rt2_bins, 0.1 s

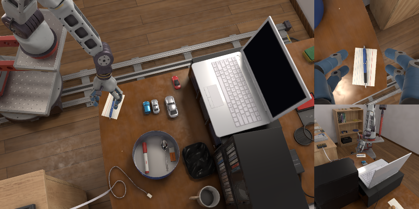R 683 -285 98, -2 -42 -91, -100 8 -1, 69, tips 18 -43 145, 18 43 146, -18 47 146, -18 -45 146. Base. Camera 934 -716 1254, -2 35 -93, 100 8 0

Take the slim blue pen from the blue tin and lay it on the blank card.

0 123 132 139 128 128 128 114 128 128 128 128 128 128 128 128 128 128 128 128 128 128 128
